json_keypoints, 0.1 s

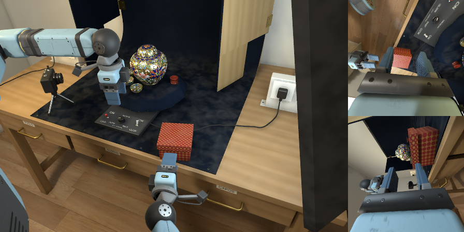R 474 261 94, 47 88 1, 0 1 -100, 43. L 380 476 230, 0 0 -100, 47 88 0, 54. Camera 323 -236 691, 25 74 -63, 93 -35 -4
{"right": {"points": [417.7, 155.4, 93.1, 474.3, 261.0, 125.6, 474.4, 261.4, 62.2]}, "left": {"points": [380.0, 475.8, 350.5, 397.2, 508.3, 230.3, 362.4, 442.7, 230.6]}}

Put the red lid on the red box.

{"right": {"points": [416.2, 152.0, 94.5, 472.7, 257.6, 127.1, 472.8, 258.1, 63.8]}, "left": {"points": [380.1, 476.0, 350.4, 397.3, 508.6, 230.3, 362.5, 443.0, 230.5]}}
